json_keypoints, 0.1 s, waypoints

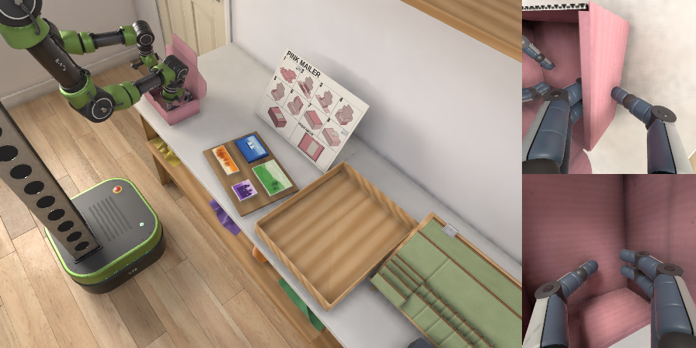R 517 -66 29, 42 24 -88, 91 -2 42, 28, tips 0 -23 145, 12 22 147, -12 22 147. L 500 90 32, -1 -49 -87, 1 87 -49, 5, tips 0 10 141, 12 -11 144, -12 -12 144. Base. Camera 9 -1154 1089, 40 45 -80, 77 -63 4
{"right": {"points": [467.3, -94.9, 134.4, 495.6, -65.9, 18.9, 539.0, -66.7, 39.3], "thumb": [0.0, -23.1, 145.2], "index": [11.5, 21.9, 146.7], "middle": [-11.5, 22.0, 146.7]}, "left": {"points": [500.4, 148.8, 136.8, 499.9, 100.6, 26.2, 499.6, 79.0, 38.5], "thumb": [0.0, 10.5, 141.2], "index": [11.5, -11.4, 144.2], "middle": [-11.5, -11.5, 144.0]}, "base": [0.0, 0.0, 0.000]}

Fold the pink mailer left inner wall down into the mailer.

{"right": {"points": [463.7, -94.4, 124.8, 481.5, -65.2, 4.5, 545.3, -66.4, 34.3], "thumb": [0.0, -45.5, 148.5], "index": [11.5, 21.8, 146.9], "middle": [-11.5, 21.9, 146.8]}, "left": {"points": [502.7, 141.7, 135.2, 501.7, 97.3, 23.2, 501.5, 79.4, 32.1], "thumb": [0.0, -6.4, 132.5], "index": [11.5, 4.1, 137.3], "middle": [-11.5, 5.6, 135.9]}, "base": [0.7, 0.3, 0.000]}
